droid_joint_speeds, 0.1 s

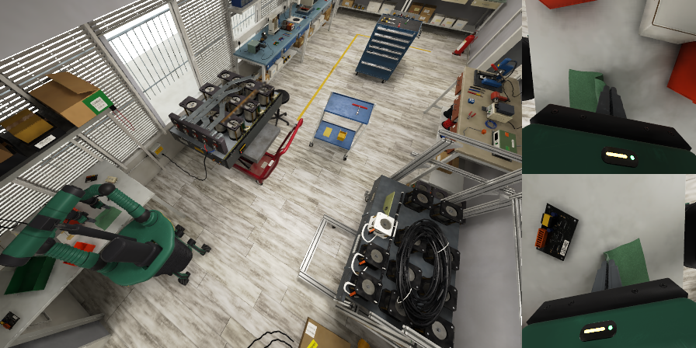R joints 18 31 47 98 -25 62 -52, 482 -66 924, 0 0 -100, -100 3 0, 3. L joints 10 27 34 98 -17 60 -62, 486 79 924, 0 0 -100, 100 -3 0, 2. Torso joints 548. Base. Camera -977 -395 2426, 27 -40 -88, -85 -53 -2

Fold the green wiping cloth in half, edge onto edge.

[0.07, -0.17, 0.02, 0.42, 0.04, -0.30, 0.12, 0.99, 0.03, -0.15, 0.02, 0.39, 0.03, -0.26, 0.06, 1.00, 0.000, 0.000, 0.000, 0.00]
